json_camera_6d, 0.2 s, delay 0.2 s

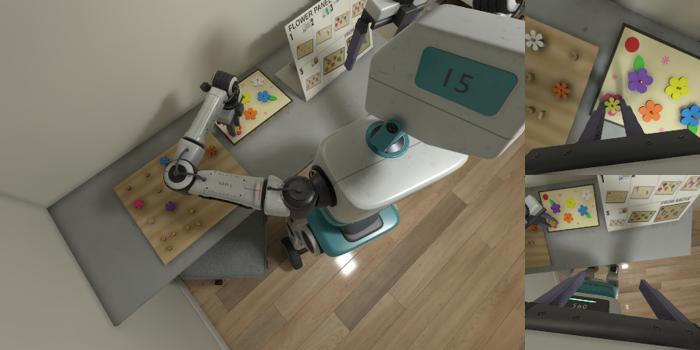R 288 -316 708, 2 35 94, 90 -41 13, 128. L -107 -179 1030, 2 35 94, 33 -89 33, 34. Base. Camera 930, -2 -35 -94
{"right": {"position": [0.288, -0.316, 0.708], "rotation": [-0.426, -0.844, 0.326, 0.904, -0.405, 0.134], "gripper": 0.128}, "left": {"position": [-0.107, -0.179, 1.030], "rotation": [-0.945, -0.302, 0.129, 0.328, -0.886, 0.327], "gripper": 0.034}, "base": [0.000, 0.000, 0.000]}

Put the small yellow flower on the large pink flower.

{"right": {"position": [0.288, -0.316, 0.708], "rotation": [-0.426, -0.844, 0.327, 0.904, -0.405, 0.134], "gripper": 0.128}, "left": {"position": [-0.107, -0.179, 1.030], "rotation": [-0.945, -0.302, 0.129, 0.328, -0.886, 0.327], "gripper": 0.044}, "base": [0.000, 0.000, 0.000]}
